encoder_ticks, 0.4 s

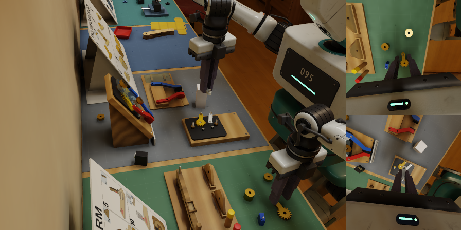R joints 118 42 -89 113 -63 100 -23, 365 -159 162, 0 -1 -100, -99 -12 0, 12. L joints 106 56 -95 135 102 -89 -10, 312 195 39, 0 0 -100, -100 -2 0, 30. Torso joints 204. Base. Camera 780 531 700, -31 -71 -64, -93 37 5
3391,2529,1038,3337,1330,3186,1785,12,3250,2680,968,3584,3204,1031,1938,30,204,0,0,2048

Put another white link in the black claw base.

3451,2444,986,3337,1383,3112,1799,0,3250,2681,968,3584,3206,1031,1938,30,203,0,0,2048
